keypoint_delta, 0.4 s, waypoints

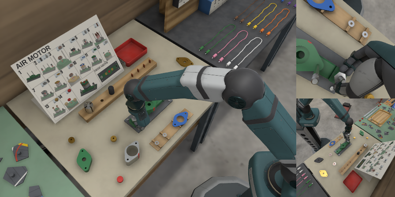R -52 901 540, -38 80 46, 51 60 -62, 25, tips 15 29 123, 21 67 125, 4 70 125. Base. Camera 964, 0 82 58, 100 0 0

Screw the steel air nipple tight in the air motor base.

R435501484646509525592489536t500507499i499493499m500492499 B500500500
